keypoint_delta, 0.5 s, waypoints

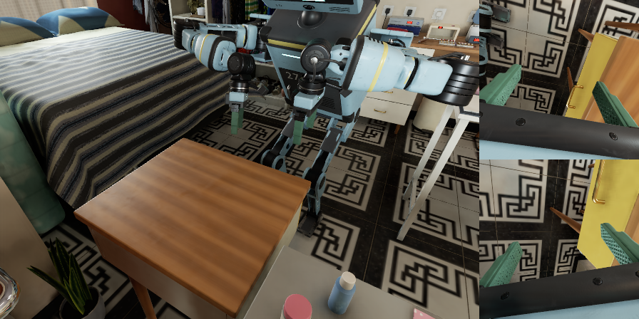R -6 455 830, -6 95 -31, -15 -32 -94, 110. L 186 381 673, 0 100 0, -51 0 -86, 100. Base. Camera 620, 0 58 81, 100 -1 0

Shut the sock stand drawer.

R476483531500495512517512514 L500500500500499500500500500
